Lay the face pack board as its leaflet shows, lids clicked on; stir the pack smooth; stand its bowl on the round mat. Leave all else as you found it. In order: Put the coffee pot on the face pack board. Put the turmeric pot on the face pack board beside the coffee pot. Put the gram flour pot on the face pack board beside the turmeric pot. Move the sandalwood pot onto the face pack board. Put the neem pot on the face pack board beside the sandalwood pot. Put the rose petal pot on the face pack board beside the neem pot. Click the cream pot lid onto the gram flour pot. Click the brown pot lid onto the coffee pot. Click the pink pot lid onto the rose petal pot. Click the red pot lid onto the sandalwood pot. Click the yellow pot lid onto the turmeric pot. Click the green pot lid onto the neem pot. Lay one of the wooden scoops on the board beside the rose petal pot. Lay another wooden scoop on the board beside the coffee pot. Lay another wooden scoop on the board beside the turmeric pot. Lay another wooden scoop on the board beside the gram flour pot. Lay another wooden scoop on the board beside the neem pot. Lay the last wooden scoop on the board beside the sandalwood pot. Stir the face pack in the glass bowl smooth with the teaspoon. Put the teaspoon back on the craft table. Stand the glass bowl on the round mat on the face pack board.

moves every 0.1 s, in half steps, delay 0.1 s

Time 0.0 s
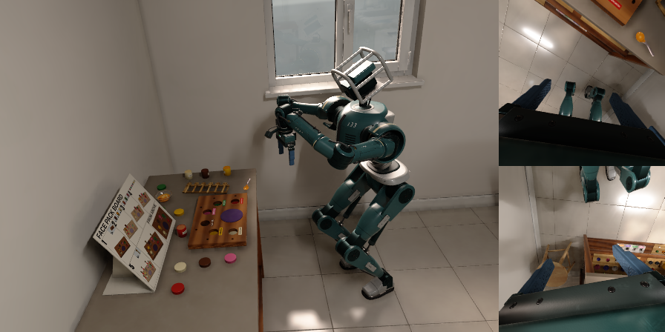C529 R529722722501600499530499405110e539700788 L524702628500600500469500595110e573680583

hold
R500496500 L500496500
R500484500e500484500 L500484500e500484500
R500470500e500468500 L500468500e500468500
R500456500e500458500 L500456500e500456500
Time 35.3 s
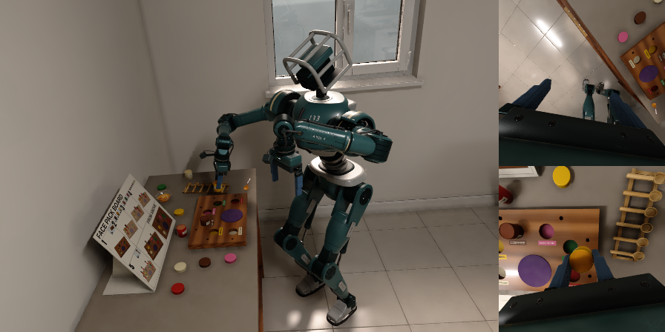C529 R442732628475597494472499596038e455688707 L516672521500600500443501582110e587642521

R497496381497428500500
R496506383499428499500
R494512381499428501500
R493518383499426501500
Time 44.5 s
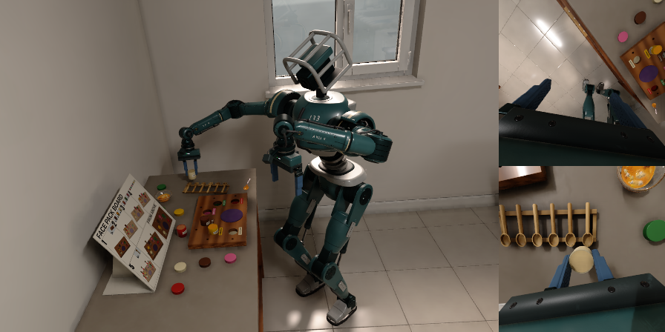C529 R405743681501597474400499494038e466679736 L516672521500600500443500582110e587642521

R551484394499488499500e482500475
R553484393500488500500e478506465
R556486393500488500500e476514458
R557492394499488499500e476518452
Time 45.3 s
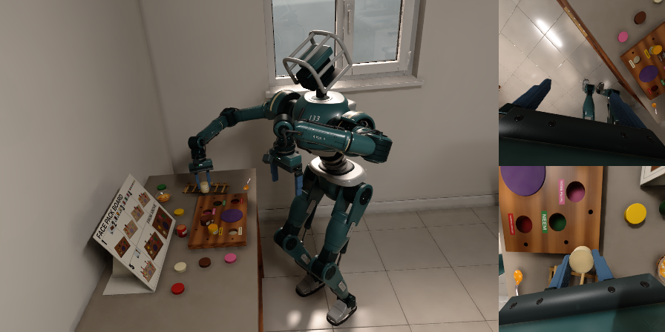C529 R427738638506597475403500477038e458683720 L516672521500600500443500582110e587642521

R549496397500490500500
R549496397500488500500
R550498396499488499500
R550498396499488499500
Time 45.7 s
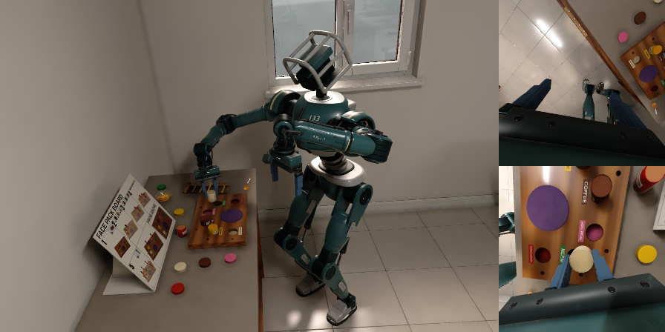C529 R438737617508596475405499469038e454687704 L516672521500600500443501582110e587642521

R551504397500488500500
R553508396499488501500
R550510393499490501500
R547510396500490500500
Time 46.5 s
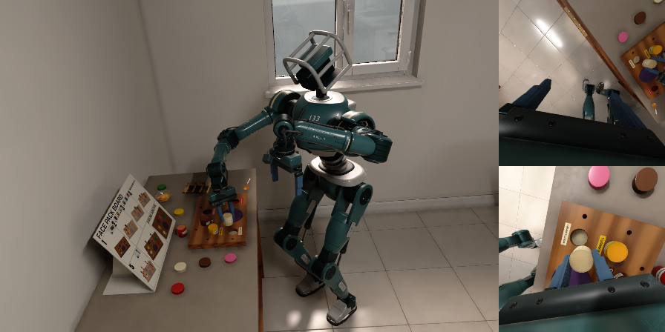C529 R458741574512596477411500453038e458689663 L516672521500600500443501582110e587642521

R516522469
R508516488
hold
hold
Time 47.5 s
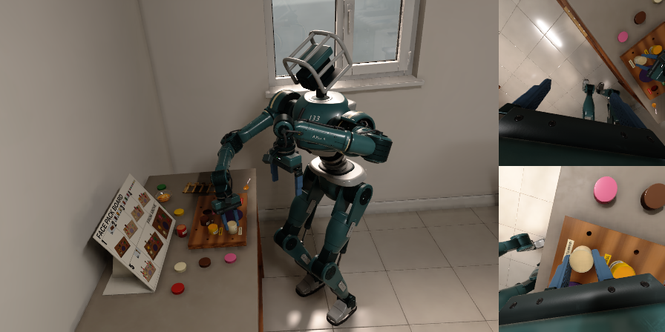C529 R461745568512597477412500452038e463690654 L516672521500600500443500582110e587642521

R501510501
R503510500
R500508500
R500506500
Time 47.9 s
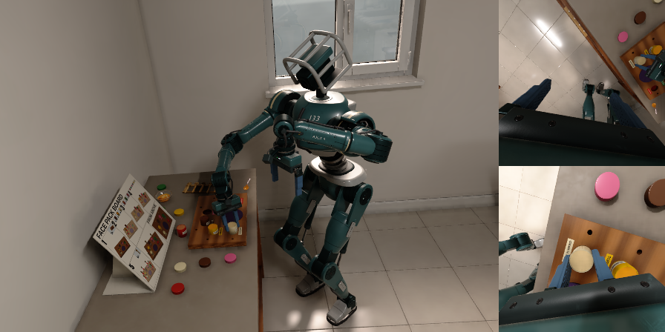C529 R462747569512597478412500452038e463691654 L516672521500600500443500582110e587643521

R500506500
R500508500
hold
R500502500500500500520
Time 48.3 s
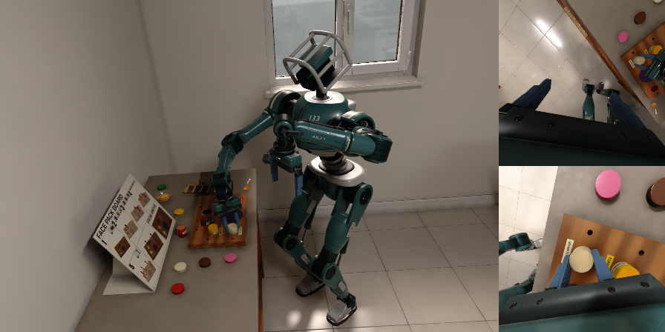C529 R462749568512597478412500452038e463692654 L516672521500600500443500582110e587642521

hold
hold
hold
hold
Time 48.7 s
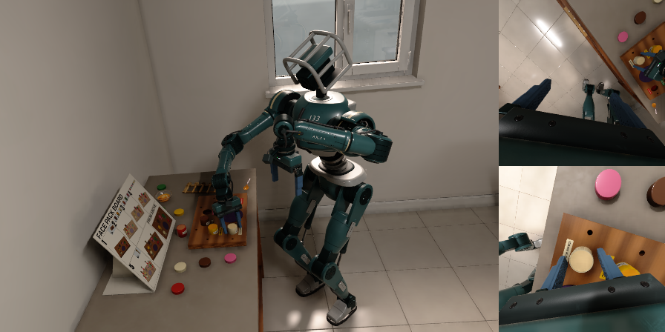C529 R462749568512597478412500452058e463692654 L516672521500600500443500582110e587642521

hold
R499488501
R497474506
R488458521
R477450539
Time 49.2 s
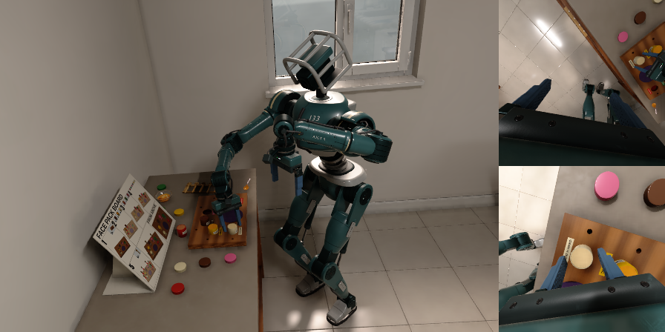C529 R461745569512597478412500452058e463691655 L516672521500600500443500582110e587642521

R460454565
R448464583
R441474596
R441482596
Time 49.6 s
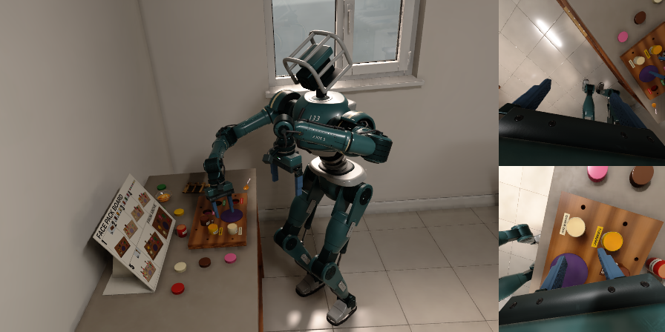C529 R452737583512597478412499452058e456687667 L516672521500600500443500582110e587643521

R443490597
R440494595
R440496595
R441498590
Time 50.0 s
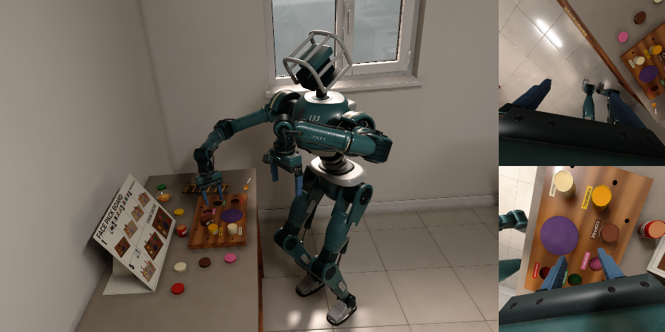C529 R440734603512597478412500452058e452686685 L516672521500600500443500582110e587643521

R444500590
R448502586
R462502566
R475502540
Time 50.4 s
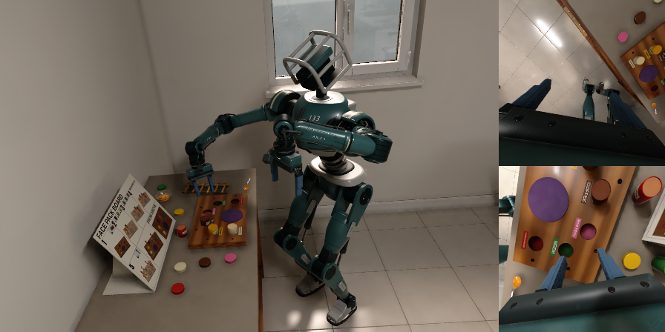C529 R429734622512597478412500452058e452684700 L516672521500600500443500582110e587643521

R489500517
hold
R500500500
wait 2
B500500503
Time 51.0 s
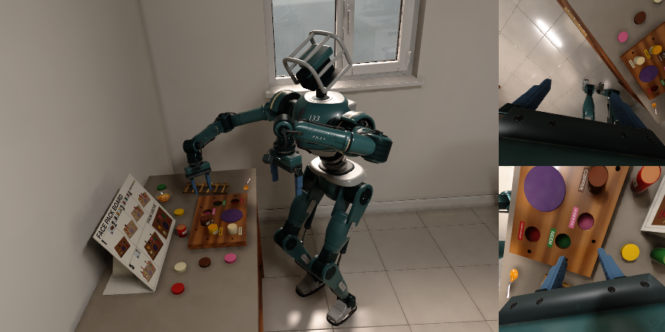C529 R427734625512597478412500452058e453684703 L516672521500600500443500582110e587642521

B500500507
B501500513
B502501519
B502501525
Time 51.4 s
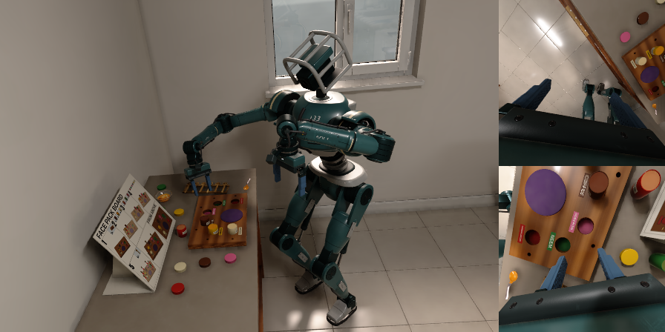C529 R427734621513597478414500450058e452684701 L519672520500600500441501581110e589642522

B502501530
B503501535
B504501540
B504501545
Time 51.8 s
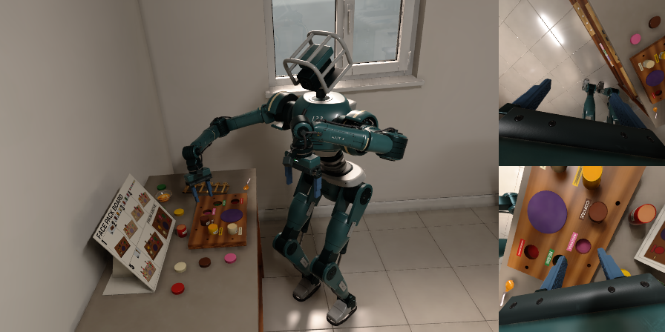C529 R430734608514597480418500442058e447684690 L531672515500600500434500575110e599642523

B504501551
B504501555
B505501559
B505502563
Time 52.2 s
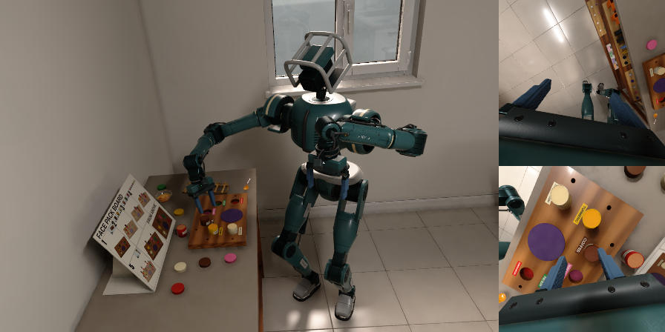C529 R437734586517597482428500431058e442684671 L550672509500600500423500564110e616643527

B505502568
B506502571
B506502574
B506502577
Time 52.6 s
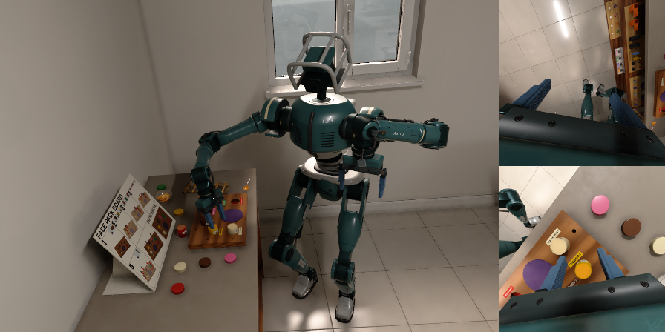C529 R450734559521597486443500418058e439684644 L577672506500600500412500548110e637643536

B506502581
B507503583
B507503584
B507503586
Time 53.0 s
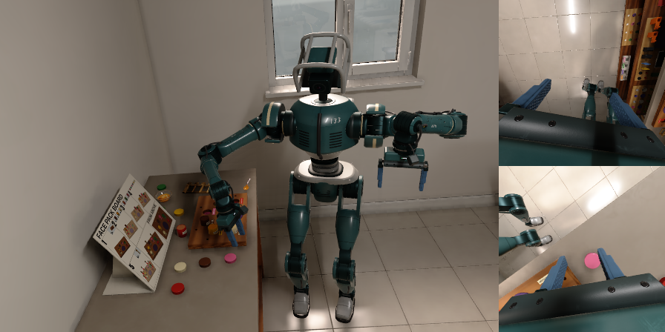C529 R473735531523597491464500407058e442684612 L608672509500600500404500526110e660643552

B507502589
B507502590
B507502590
B507503590
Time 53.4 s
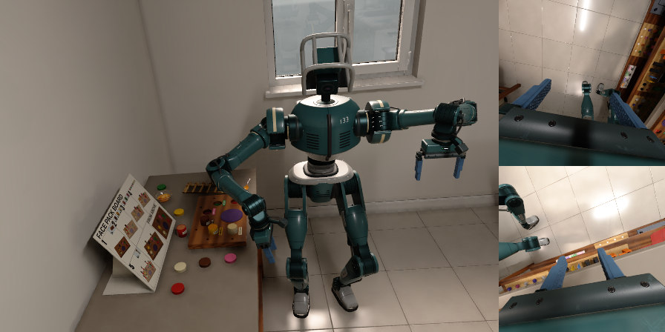C529 R505735508525597497489500401058e454684578 L641672521500600500400500501110e680643575

B508503591
B508503591
B507502590
B507502588
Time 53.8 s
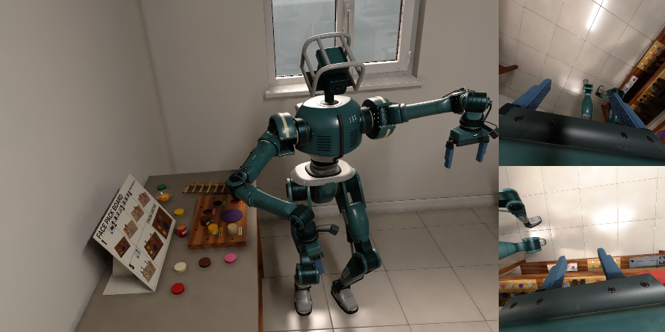C529 R543735493525597504515500401058e475684548 L671672541500600500403500475110e694643604

B507503587
B507503585
B506503583
B506502582
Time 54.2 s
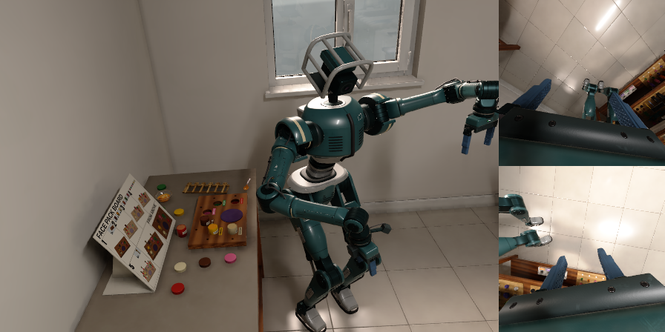C529 R581735489523597510539500408058e502684525 L693672567500600500413500452110e700643634

B506502578
B506502575
B506502573
B506502569
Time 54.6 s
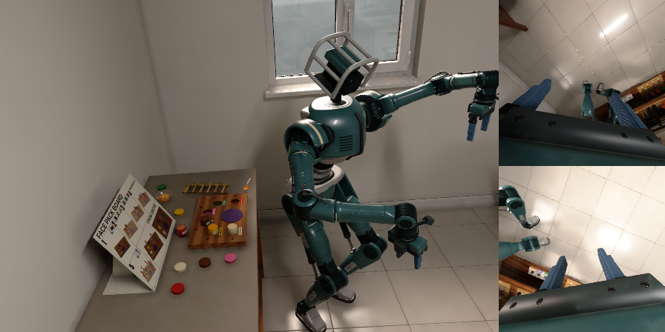C529 R615735493520597515559500419058e530684510 L706672594500600500426500433110e698643661

B506501566
B505501561
B504501556
B504502551
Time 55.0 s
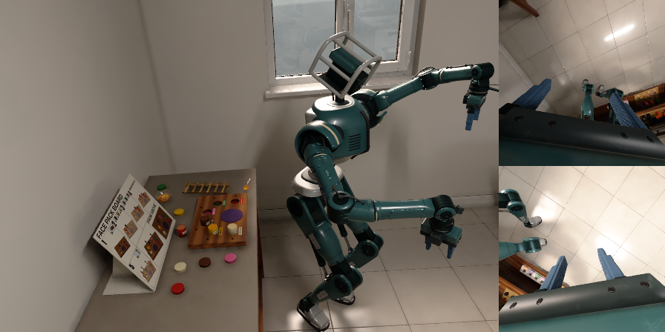C529 R642735502517597518573500431058e557684503 L713672619500600500439500421110e692643684

B504502547
B504501543
B503501537
B502501532
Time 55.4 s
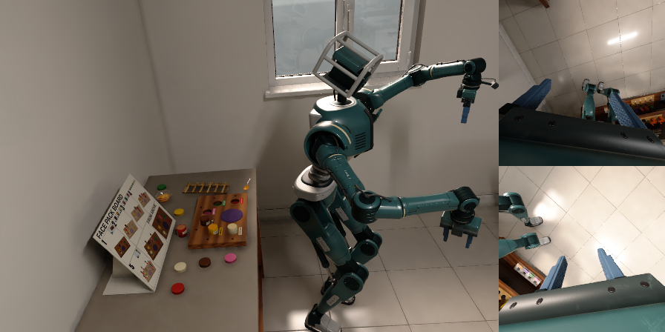C529 R660735512514597520581500441058e576684501 L715672637500600500450500413110e685643699

B502501527
B502500522
B502500516
B501500510
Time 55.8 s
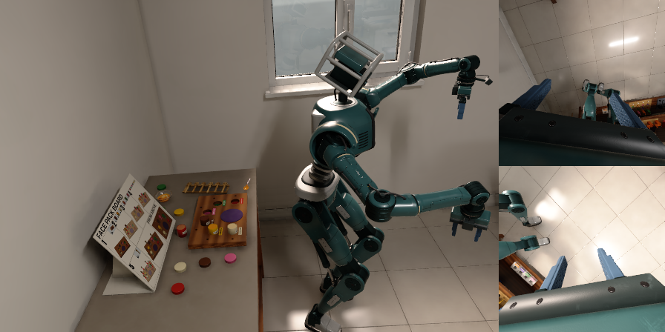C529 R669735518513597521585500448058e588684502 L715672647500600500457500410110e680643708

hold
B500500503
B499500507
B499499513
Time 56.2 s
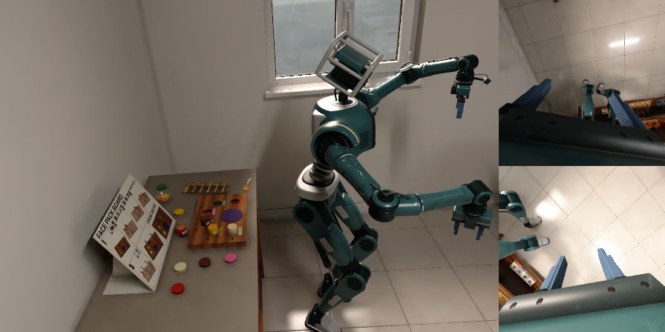C529 R671735519513597521586500449058e590684502 L715672649500600500458500409110e679643709

B499499519
B499498524
B499498530
B498498535
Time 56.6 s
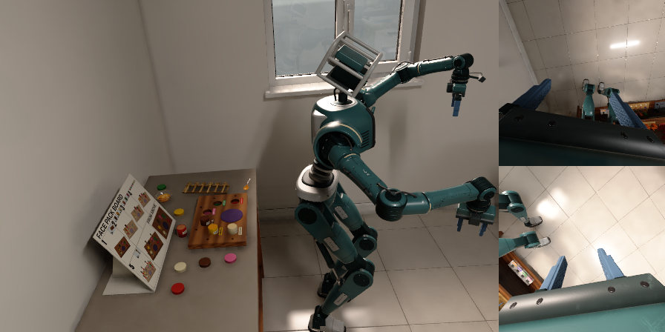C529 R677735525511597522589500454058e596684502 L713672657500600500464500407110e674642714

B498497540
B497497545
B498496550
B497497555
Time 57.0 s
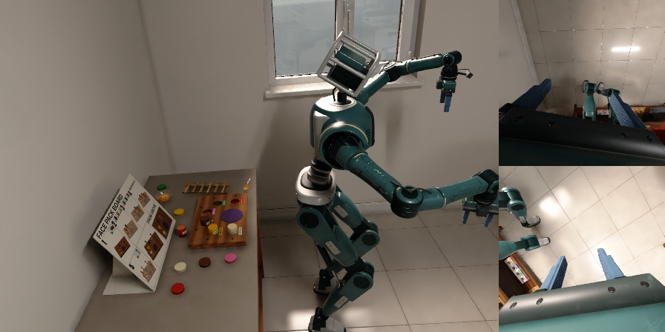C529 R687735537509597523594500465058e609684505 L707672672500600500475500403110e663643724

B497496559
B497496564
B497495568
B497495571
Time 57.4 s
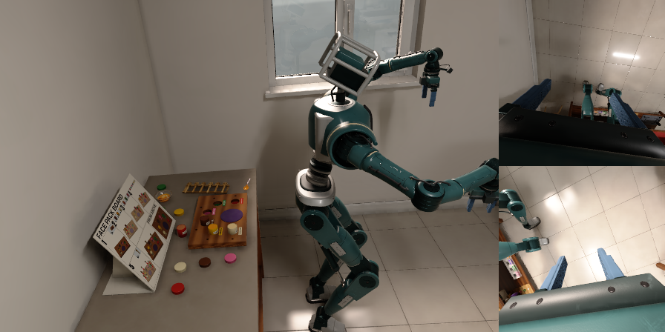C529 R700734556504597525598500482058e628684511 L696672693500600500493500400110e644643736

B496495575
B496495578
B496495581
B496494583
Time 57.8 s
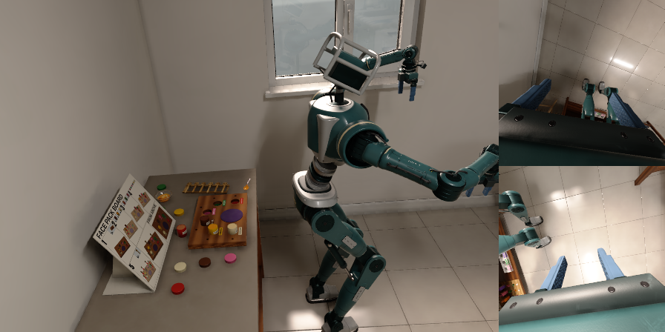C529 R711734583499597525600500504058e650684523 L677672716500600500514500401110e618643747

B496494586
B496494587
B496494588
B496494589
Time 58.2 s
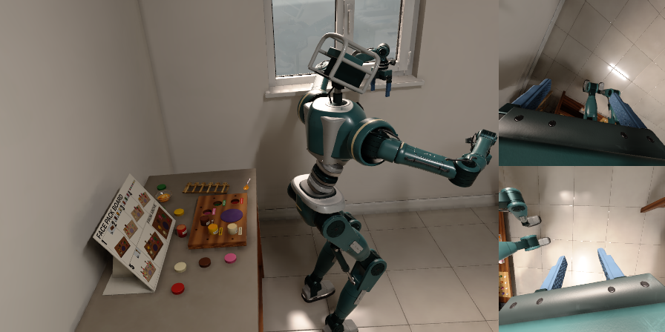C529 R716735616493597524596500528058e671684542 L651672736500600500538500408110e586643751

B496494591
B496494590
B495494590
B495494590
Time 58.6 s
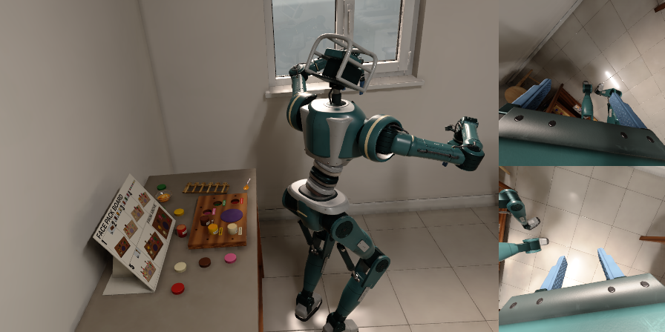C529 R712735651487597521585500552058e688684568 L618672750500600500561500421110e552643748

B496494590
B496494589
B496494587
B496494586
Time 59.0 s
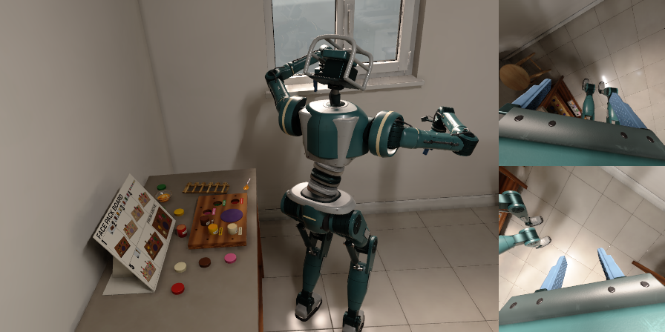C529 R700735683482597517569500572058e698684597 L583672755500600500579500439110e520643736

B496494583
B496494580
B496495578
B496495575
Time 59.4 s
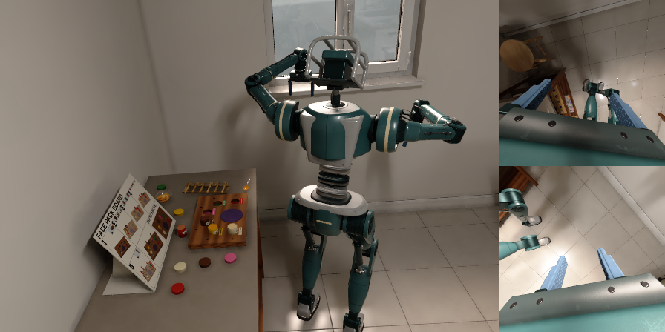C529 R681735709478597512550500586058e700684625 L551672751500600500591500459110e494643717

B496495571
B497495567
B497496564
B497496559
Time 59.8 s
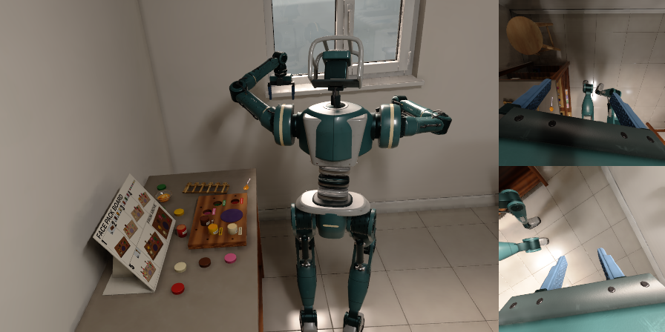C529 R661734727476597508532500595058e696684649 L525672742500600500598500478110e475643697

B497497555
B498497549
B498497545
B498497540
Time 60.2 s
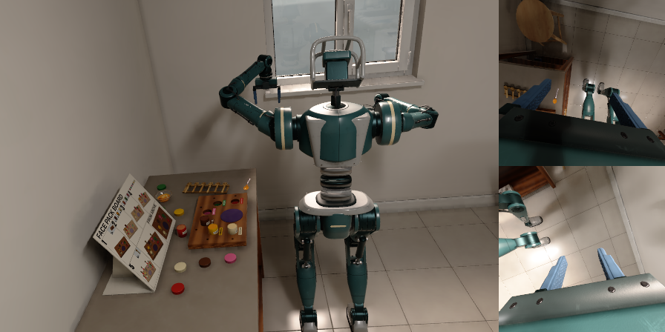C529 R643734738475597504517500599058e689684667 L507672732500600500600500494110e464643678

B498498535
B499498529
B499498523
B499499518
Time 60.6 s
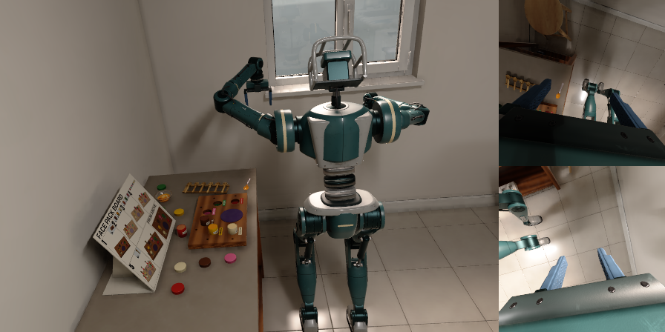C529 R632734743475597502507500600058e684684678 L496672724500600500600500503110e458643666

B499499512
B500500507
B500500503
B500500505
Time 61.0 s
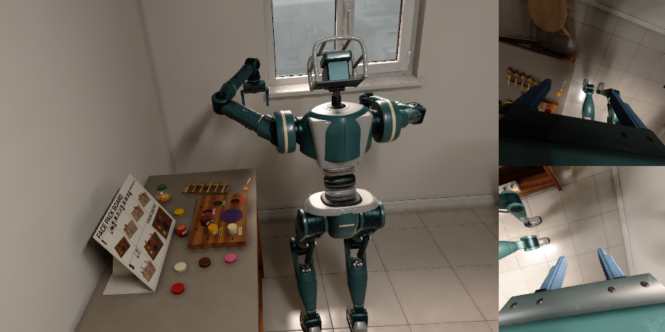C529 R628734745475597501504500600058e682684682 L493672721500600500600500507110e457643661

B500501510
B500502516
B500502522
B500502528
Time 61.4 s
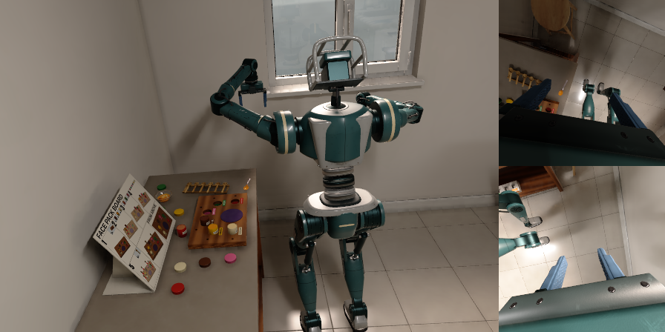C529 R623735746475597500501500600058e679684685 L489672719500600500600500510110e455642658

B500503534
B500504538
B500504543
B499504548
